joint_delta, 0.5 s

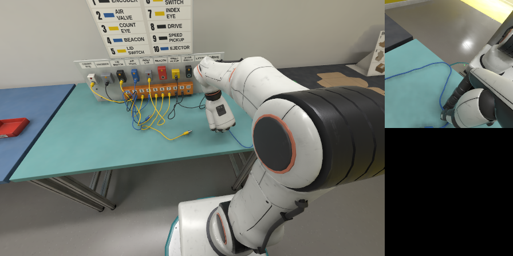R joints -3 -1 113 -46 99 147, 472 -66 886, 38 -14 -91, -90 -28 -34, 0, tips 22 58 177, 23 74 179, 9 64 89, -14 61 79, -31 59 72. Torso joints 343. Base. Head -8 49. Camera 18 146 1407, 65 -9 -75, -14 -99 0

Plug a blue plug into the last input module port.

R501502500501503498500t503528489i506472489m500500500r500500500l501500500 B500500500 E501500
